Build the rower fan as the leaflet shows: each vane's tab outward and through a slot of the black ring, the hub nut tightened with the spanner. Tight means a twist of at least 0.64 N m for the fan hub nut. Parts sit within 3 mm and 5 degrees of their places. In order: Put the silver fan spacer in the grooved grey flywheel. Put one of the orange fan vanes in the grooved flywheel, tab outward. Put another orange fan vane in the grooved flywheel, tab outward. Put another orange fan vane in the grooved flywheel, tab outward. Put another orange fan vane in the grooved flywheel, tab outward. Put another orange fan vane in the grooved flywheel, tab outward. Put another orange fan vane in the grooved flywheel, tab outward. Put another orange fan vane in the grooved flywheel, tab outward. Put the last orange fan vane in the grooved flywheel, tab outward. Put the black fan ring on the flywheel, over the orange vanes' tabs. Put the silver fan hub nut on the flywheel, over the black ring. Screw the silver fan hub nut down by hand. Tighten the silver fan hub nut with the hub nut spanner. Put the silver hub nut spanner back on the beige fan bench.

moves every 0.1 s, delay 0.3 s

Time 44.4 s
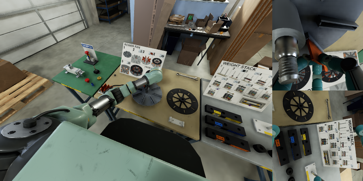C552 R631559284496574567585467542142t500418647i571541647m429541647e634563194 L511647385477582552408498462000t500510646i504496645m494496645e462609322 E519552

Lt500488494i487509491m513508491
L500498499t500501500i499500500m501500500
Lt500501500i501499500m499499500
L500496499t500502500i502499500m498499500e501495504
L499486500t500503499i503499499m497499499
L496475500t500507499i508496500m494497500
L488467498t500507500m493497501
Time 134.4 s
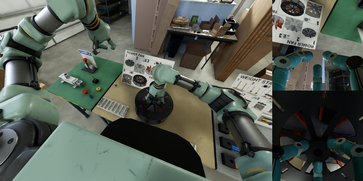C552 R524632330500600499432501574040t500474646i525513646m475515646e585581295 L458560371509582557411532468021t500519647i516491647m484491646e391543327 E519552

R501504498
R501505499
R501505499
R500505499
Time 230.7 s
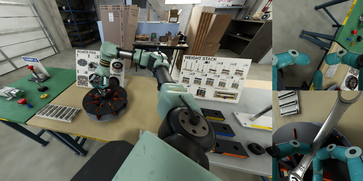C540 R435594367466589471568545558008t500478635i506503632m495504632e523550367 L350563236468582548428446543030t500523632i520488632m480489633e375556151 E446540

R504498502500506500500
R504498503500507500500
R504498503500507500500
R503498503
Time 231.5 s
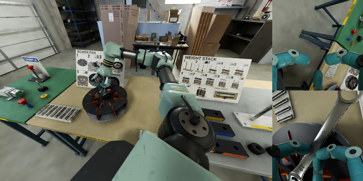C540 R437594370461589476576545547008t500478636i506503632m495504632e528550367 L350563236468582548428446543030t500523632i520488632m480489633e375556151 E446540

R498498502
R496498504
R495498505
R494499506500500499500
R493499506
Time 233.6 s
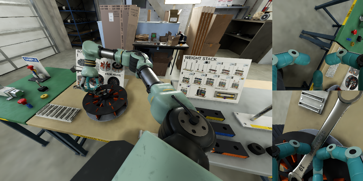C540 R422594358487590458529544585008t500478636i506503632m495504632e498550363 L350563236468582548428446543030t500523632i520488632m480489633e375556151 E446540

R501500483500483500500
R502500486500486500500
R502500491500491500500
hold
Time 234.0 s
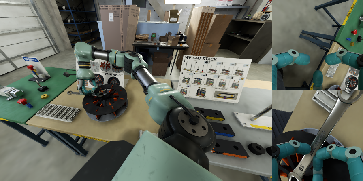C540 R421594351498590456506544589008t500478636i506503632m495504632e492549361 L351563236468582548428446543030t500523632i520488632m480489633e376556151 E446540

hold
hold
hold
R502498499498499500500
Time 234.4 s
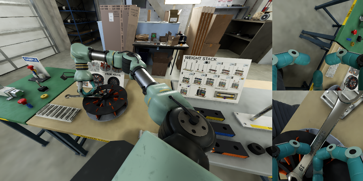C540 R422594348503590456497544590008t500478636i506503632m495504632e489549360 L351563236468582548428446543030t500523632i520488632m480489633e376556151 E446540

R502499499496498501500
R503499499496498501500
R503499500
R504498500
R504498501
R505498501
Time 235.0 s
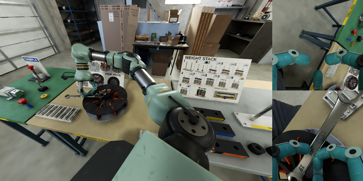C540 R422595348503588452495548588008t500478636i506503632m495504632e489550360 L351563236468582548428446543030t500523632i520488632m480489633e376556151 E446540

R506498502
R507499501
R507499501
R506499501
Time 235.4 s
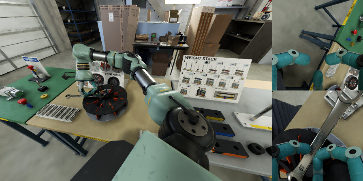C540 R423594348503588452495548588008t500478636i506503632m495504632e490550360 L351563236468582548428446543030t500523632i520488632m480489633e376556151 E446540

R506498502
R506498502
R506498501
R505498500
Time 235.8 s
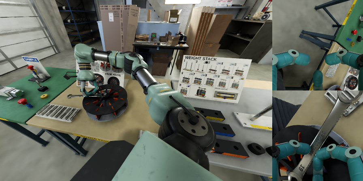C540 R425595349503588452495548588008t500478636i506503632m495504632e492550361 L351563236468582548428446543030t500523632i520488632m480489633e376556151 E446540

hold
hold
hold
R501499501499501499500
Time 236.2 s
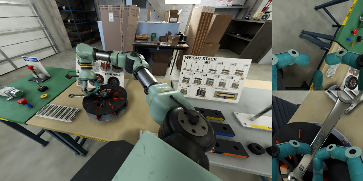C540 R426595349503588452495548588008t500478636i506503632m495504632e493550362 L351563236468582548428446543030t500523632i520488632m480489633e376556151 E446540

R501499502498503499500
R501499503498505499500
R502499504499507500500
R502498505500507500500
R502498505500507500500
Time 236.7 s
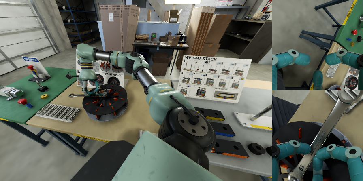C540 R426595350503587451496549587008t500478636i505503632m495504632e493550362 L351563236468582548428446543030t500523632i520488632m480489633e376556151 E446540

R502498505500506500500
R502499505500507500500
R502499504500507501500
R502498504500506501500e505506501
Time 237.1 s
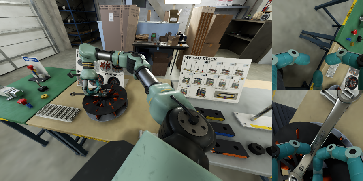C540 R426595351499587450504550587008t500478636i506503632m495504632e495550362 L351563236468582548428446543030t500523632i520488632m480489633e376556151 E446540

R502498504500506500500
R503498505500506500500
R503498505500507500500
R503498504500507500500
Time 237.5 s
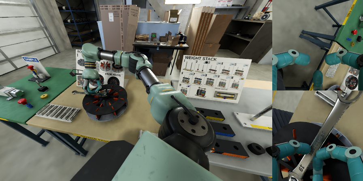C540 R427595353494587451511550586008t500478636i506503632m495504632e498551363 L350563236468582548428446543030t500523632i520488632m480489633e375556151 E446540

R503498504500506500500
R503498504500506500500
R503498504500506501500
R503498504500507501500
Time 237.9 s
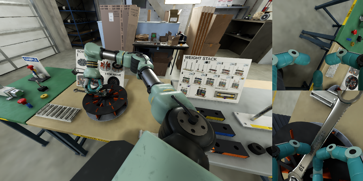C540 R427594355491587451519550585008t500478636i505503632m495503632e500552364 L350563236468582548428446543030t500523632i520488632m480489633e375556151 E446540

R503498504500507500500
R503498505500507500500m510494492
R504499507500507500500
R504499508500507500500
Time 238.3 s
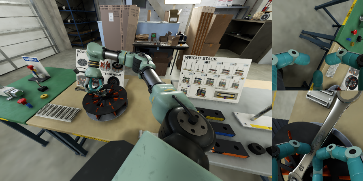C540 R427594357486587452525550583008t500477636i506503632m495503632e503552365 L350563236468582548428446543030t500523632i520488632m480489633e375556151 E446540

R505499509500507500500
R501499500500498500500
hold
hold
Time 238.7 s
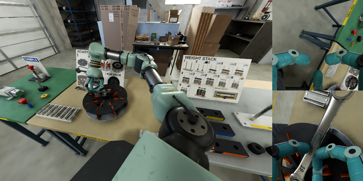C540 R428594358483587453531550581008t500476636i506501632m495502632e505552366 L350563236468582548428446543030t500523632i520488632m480489633e375556152 E446540

R502498501
hold
hold
R503498503500503500500
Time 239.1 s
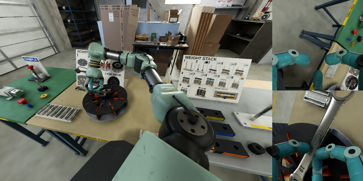C540 R428594357484586452530550581008t500476636i505501632m495502632e505552365 L350563236468582548428446543030t500523632i520488632m480489633e375556152 E446540

R504499505500505500500
R505499506500507500500
R506499508500508500500
hold
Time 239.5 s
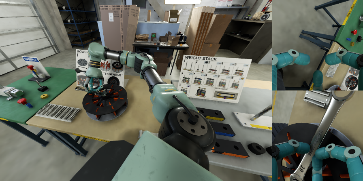C540 R428594357484586453530550581008t500476636i505501632m495502632e505552365 L351563236468582548428446543030t500523632i520488632m480489633e376556152 E446540

hold
hold
R503498504501498500500
R502498501501494500500
